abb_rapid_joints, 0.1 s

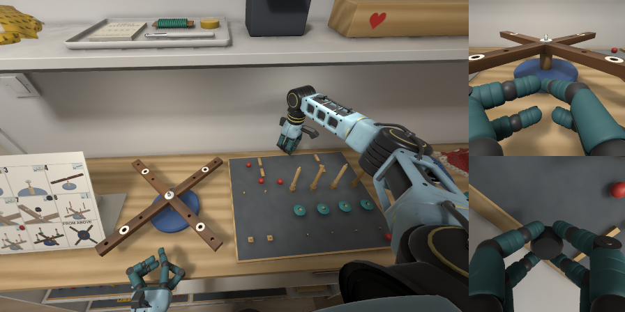R joints 65 53 -65 58 74 -86 -112, 550 -456 92, 0 -1 -100, -41 91 -1, 8, tips 19 -10 129, 19 14 130, -19 9 129, -19 -13 131. L joints -47 5 -19 119 -11 15 90, 360 73 79, 94 -35 -4, -35 -94 0, 0, tips 1 0 132, 19 -13 105, -19 -13 106, -19 13 105. Torso joints 723. Base. Head -24 46. Camera 126 -35 624, 64 -28 -72, -41 -91 0
T_ROB_R: MoveAbsJ [64.8,52.5,-64.5,57.7,74.2,-85.8,-112.0], vmax, fine, tool0;
T_ROB_R: g_MoveTo 7.5;
T_ROB_R: Set_thumb [18.9,-10.1,128.8];
T_ROB_R: Set_index [18.6,13.6,130.3];
T_ROB_R: Set_middle [-18.6,9.2,128.8];
T_ROB_R: Set_ring [-18.6,-13.3,130.6];
T_ROB_L: MoveAbsJ [-46.7,5.3,-19.0,118.6,-11.2,15.1,90.4], vmax, fine, tool0;
T_ROB_L: g_MoveTo 0.0;
T_ROB_L: Set_thumb [1.4,-0.4,132.0];
T_ROB_L: Set_index [18.6,-12.7,105.3];
T_ROB_L: Set_middle [-18.6,-12.7,106.0];
T_ROB_L: Set_ring [-18.6,12.7,105.4];
Set_torso [722.5];
Set_base [0.0,0.0,0.0];
Set_head [-24.0,45.8];

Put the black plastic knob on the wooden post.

T_ROB_R: MoveAbsJ [67.1,50.5,-65.9,62.5,74.4,-88.9,-115.2], vmax, fine, tool0;
T_ROB_R: g_MoveTo 0.0;
T_ROB_R: Set_thumb [18.5,-5.4,126.8];
T_ROB_R: Set_index [18.6,0.0,124.3];
T_ROB_R: Set_middle [-18.6,-0.5,124.4];
T_ROB_R: Set_ring [-18.6,2.0,123.7];
T_ROB_L: MoveAbsJ [-46.5,5.2,-18.9,117.9,-11.1,15.6,90.4], vmax, fine, tool0;
T_ROB_L: g_MoveTo 0.1;
T_ROB_L: Set_thumb [1.5,-1.1,132.0];
T_ROB_L: Set_index [18.6,-12.8,105.2];
T_ROB_L: Set_ring [-18.6,13.1,105.6];
Set_torso [725.6];
